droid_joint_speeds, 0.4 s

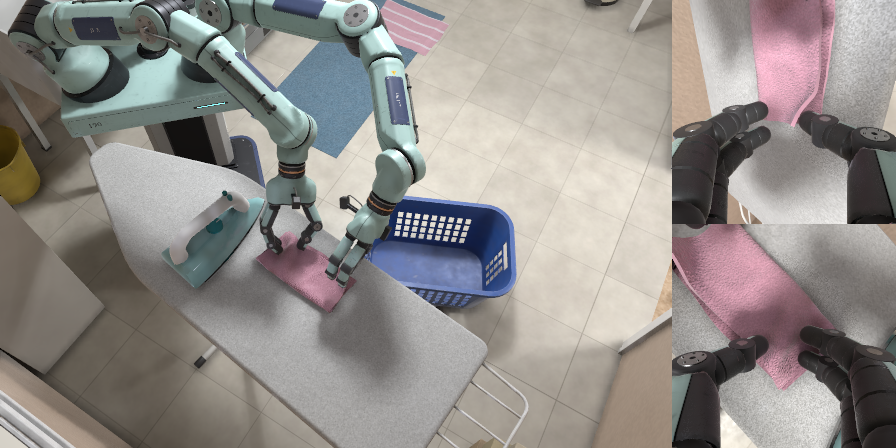R joints -60 82 -31 53 -30 62 136, 660 261 914, 48 -18 -86, -13 -98 13, 33, tips 0 -28 176, 15 26 178, -15 27 178. L joints 47 61 56 65 -56 66 -72, 774 366 937, 34 -48 -81, -54 60 -58, 32, tips 0 28 176, 15 -26 178, -15 -26 178. Torso joints 528. Camera 1287 215 2030, -50 13 -86, 24 97 1

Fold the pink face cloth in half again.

[-0.05, -0.14, -0.01, 0.08, -0.01, 0.04, -0.06, 0.78, 0.000, 0.000, 0.000, 0.000, 0.000, 0.000, 0.000, 0.000, 0.000, 0.04, -0.08, 0.02, 0.01, 0.06, 0.07, 0.02, 0.79, 0.000, 0.000, 0.000, 0.000, 0.000, 0.000, 0.000, 0.000, 0.000, 0.000]
